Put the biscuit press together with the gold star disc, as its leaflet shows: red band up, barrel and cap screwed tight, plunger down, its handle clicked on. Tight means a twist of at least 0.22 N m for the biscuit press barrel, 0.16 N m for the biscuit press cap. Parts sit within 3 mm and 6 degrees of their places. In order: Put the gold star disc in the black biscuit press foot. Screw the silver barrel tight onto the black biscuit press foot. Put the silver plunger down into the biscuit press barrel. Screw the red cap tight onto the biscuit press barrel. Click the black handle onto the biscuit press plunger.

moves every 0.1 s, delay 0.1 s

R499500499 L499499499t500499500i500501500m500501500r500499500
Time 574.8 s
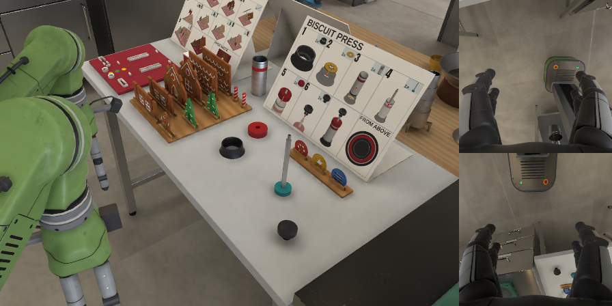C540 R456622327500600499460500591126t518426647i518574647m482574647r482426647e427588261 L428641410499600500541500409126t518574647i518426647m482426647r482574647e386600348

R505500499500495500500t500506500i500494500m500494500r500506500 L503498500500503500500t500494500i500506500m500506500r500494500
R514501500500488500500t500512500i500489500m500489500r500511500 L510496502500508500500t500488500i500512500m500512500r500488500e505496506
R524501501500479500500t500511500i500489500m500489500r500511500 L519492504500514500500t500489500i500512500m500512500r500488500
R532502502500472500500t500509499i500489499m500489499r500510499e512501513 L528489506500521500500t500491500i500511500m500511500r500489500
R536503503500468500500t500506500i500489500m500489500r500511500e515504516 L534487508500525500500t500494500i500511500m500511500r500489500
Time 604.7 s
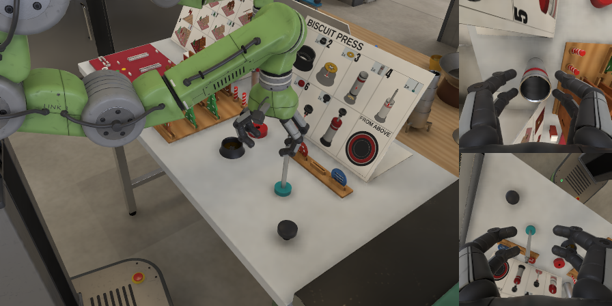C540 R520634416500600499408500539052t519466633i518534634m482534633r482466633e453591386 L524655545500600501420501440060t518538647i518462647m482462647r482538647e457581505

Lt500488500i500512500m500512500r500488500
Lt500496500i500506499m500506499r500494499
Lt500487496i500519494m500519494r500481494
Lt500478491i500532486m500532486r500468486
Lt500471487i500539480m500540480r500460480
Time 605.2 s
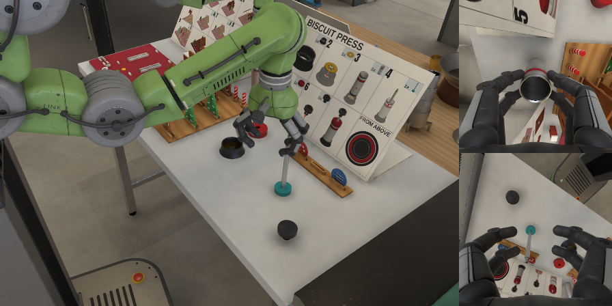C540 R520634416500600499408500539052t519466633i518534634m482534633r482466633e453591386 L524655545500600501420500440033t518524646i518475646m482475646r482525646e457581505

Lr500461480
Lt499474488i500537481m500537481
Lt499475489i500536482m500536482r500463481
Lt499476489i500535483m500535483r500464482
Lt499477490r500464483
hold
L498497499i500534484m500534484r500465483
L498490499
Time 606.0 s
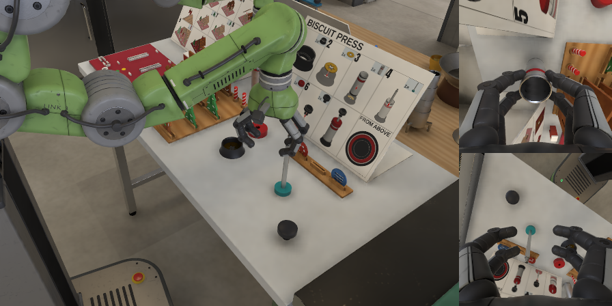C540 R520634416500600499408500539052t519466633i518534634m482534633r482466633e453591386 L524655545500600501420500440029t519522645i518477646m482477646r482524646e457581505

L499482498
L498470494500498500500
L495461487499494500500
L490460473499487500500
L485465458500482501500
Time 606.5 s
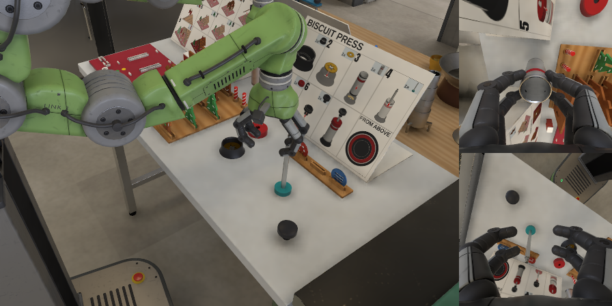C540 R521635416500600499408500539052t519466633i518534634m482534633r482466633e453591386 L523643543500600501423501436029t519522645i518477646m482477646r482524646e455581503

L482479446500479501500
L481492441499478501500
L482500440499478501500
L483501440499478501500
L482502440498478501500
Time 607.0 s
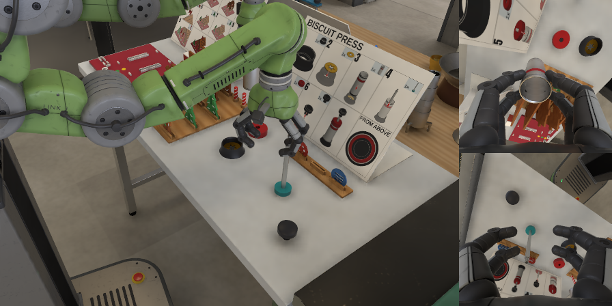C540 R520634416500600499408500539052t519466633i518534634m482534633r482466633e453591386 L515633515501600502452502412029t519522645i518477646m482477646r482523646e443587487

L482502440498478501500
L481504439499478501500
L481507441499478501500
L484515449499480501500e484507483
L487523460499483501500e488511488
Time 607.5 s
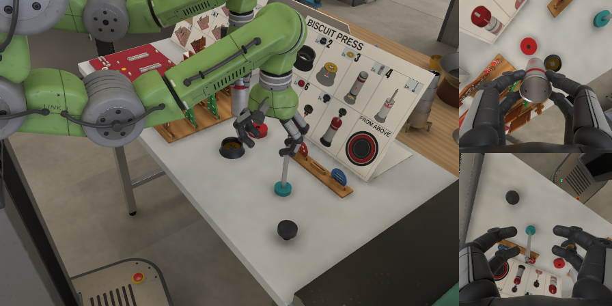C540 R520634416500600499408500539052t519466633i518534634m482534633r482466633e453591386 L506636480500600501494501400029t519522645i518477646m482477646r482523646e429590471

Re501500500 L490524473499487501500e491511493
L494517484499491500500
L496509493
hold
hold
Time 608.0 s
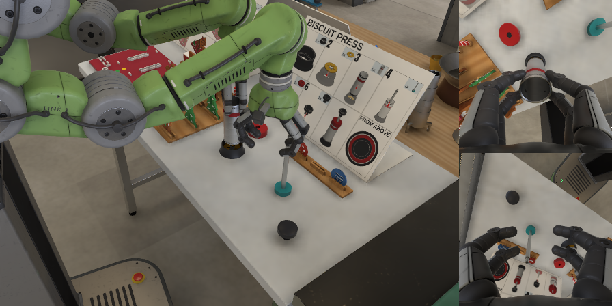C540 R521635416500600499408500539052t519466633i518534634m482534633r482466633e453591386 L503645470499600500512500401029t519522645i518477646m482477646r482523646e425593469

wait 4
Li501534485m501533485r501465484
Li501534485m501533485r501465484
L499499500i501534485m501533485r501465484
Li501534484m501533484r501466484
Lt499478490i501533484m501533484r501466484
Li501533485m501533485r501466484
L498501500i501533485m501533485r501466484
L497505501t499477490i501534484m501534484r501465483
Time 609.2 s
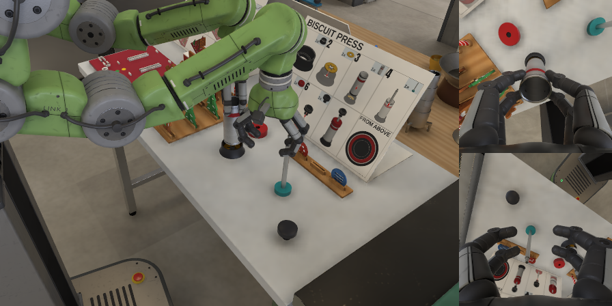C540 R520634416500600499408500539052t519466633i518534634m482534633r482466633e453591386 L503645470499600500512500401029t519522645i518477646m482477646r482523646e425593469

L497508501i501534484m501534484r501465483
L498509500i501534484m501534484r501465483
L499508499i501534484m501534484r501465483
L499507499i501534484m501534484r501465483
L499505500i501534484m501534484r501465483
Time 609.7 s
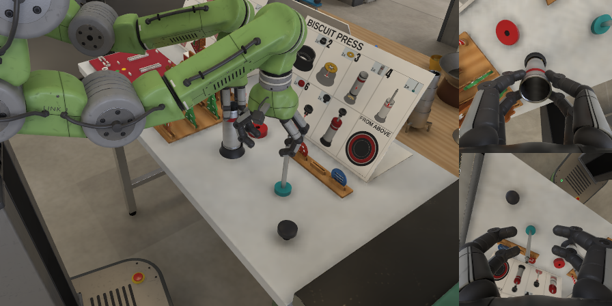C540 R520634416500600499408500539052t519466633i518534634m482534633r482466633e453591386 L502650470499600500512500401029t519522645i518477646m482477646r482523646e425595469

Li501534484m501534484r501465483
Li501534484m501534484r501465483
Li502534484m502534484r502465483
Li502534484m502534484r502465483
L499501500i502534484m502534484r502465483
L499504500i502534484m502534484r502465483
L499506500i502534484m502534485r502465484
